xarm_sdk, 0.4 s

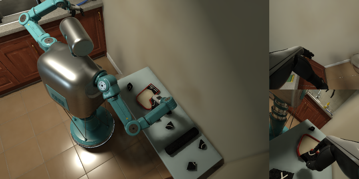R 275 -502 890, -1 0 -100, 46 89 -1, 21, tips 15 21 124, 15 70 125, 6 45 63. L 431 368 1130, 0 0 -100, -100 0 0, 96, tips 15 12 123, 21 -106 124, 4 -106 125. Base. Camera -322 -654 2055, 45 26 -86, 58 -81 6
right.set_servo_cartesian([275.1, -502.5, 889.7, -179.6, -0.3, 152.6])
right.set_gripper_position(185)
right.move_thumb(15.2, 21.2, 124.1)
right.move_index(15.1, 69.6, 125.4)
right.move_middle(6.3, 44.6, 62.8)
left.set_servo_cartesian([430.9, 368.1, 1129.9, 180.0, 0.1, -89.9])
left.set_gripper_position(850)
left.move_thumb(15.2, 12.0, 123.1)
left.move_index(21.2, -105.7, 124.2)
left.move_middle(4.1, -106.2, 125.3)
base.move(0.0, 0.0, 0.0)

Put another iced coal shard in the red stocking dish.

right.set_servo_cartesian([356.1, -431.8, 884.5, -180.2, -0.4, 172.1])
right.set_gripper_position(48)
right.move_thumb(16.3, 33.7, 121.5)
right.move_index(16.8, 55.9, 122.3)
right.move_middle(6.3, 44.6, 62.7)
left.set_servo_cartesian([431.0, 368.2, 1129.7, 180.0, 0.0, -89.9])
